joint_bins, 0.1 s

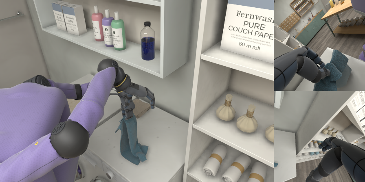R joints 119 -1 -91 76 -99 87 -103, 490 73 510, 0 0 -100, 100 0 0, 83, tips 17 -11 104, 26 92 107, 7 92 107. L joints 24 48 -11 108 79 -85 -35, 429 306 249, 0 -2 -100, -46 89 -2, 4, tips 28 -20 106, 26 -40 107, 7 -40 107. Torso joints 498. Camera 478 -628 1062, 1 82 -57, 100 -4 -5

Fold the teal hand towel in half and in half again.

128 128 128 128 128 128 128 255 128 128 128 128 128 128 128 128 128 111 132 136 133 126 137 129 0 128 128 128 128 128 128 128 128 128 128
